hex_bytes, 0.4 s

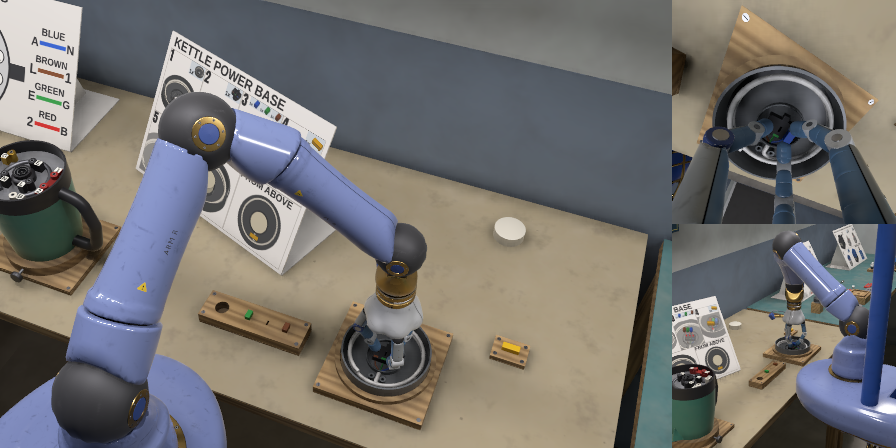R 98 1067 688, 0 100 0, 93 0 -37, 23, tips 0 -23 147, 14 8 147, -16 9 147. Base. Camera 1117, 1 74 67, 100 -1 0

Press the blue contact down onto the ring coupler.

7FE7FB7F0800800800E098008008007E67EB7F98197ED7FD800800800
